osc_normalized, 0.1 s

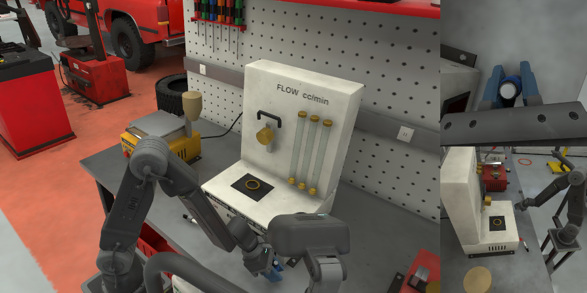R 298 -305 44, 28 -58 -77, -90 -43 0, 21. Camera -199 -551 815, 62 57 -54, 68 -73 0

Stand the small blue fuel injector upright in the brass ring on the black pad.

[0.001, 0.037, 0.092, 0.000, 0.000, 0.025, 1.00]
